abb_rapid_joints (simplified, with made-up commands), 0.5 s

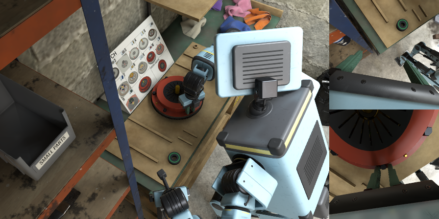R joints 135 18 -91 108 -79 89 -62, 428 -17 73, 0 0 -100, -47 -88 0, 21. L joints 149 115 -79 138 119 -93 -15, 289 398 154, 33 -35 -88, -72 -70 0, 110. Torso joints 301. Base. Camera 89 724 1237, 31 -48 -82, -84 -55 0
T_ROB_R: MoveAbsJ [135.3,17.8,-90.6,108.3,-78.8,89.1,-61.7], v10, fine, tool0;
T_ROB_R: g_MoveTo 20.6;
T_ROB_L: MoveAbsJ [149.2,114.7,-78.6,138.1,118.9,-93.1,-15.5], v10, fine, tool0;
T_ROB_L: g_MoveTo 110.0;
Set_torso [300.7];
Set_base [0.0,0.0,0.0];

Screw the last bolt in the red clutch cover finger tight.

T_ROB_R: MoveAbsJ [134.1,18.2,-89.3,108.7,-79.4,90.4,-89.8], v20, fine, tool0;
T_ROB_L: MoveAbsJ [149.2,114.7,-78.5,138.1,119.0,-93.2,-15.5], v10, fine, tool0;
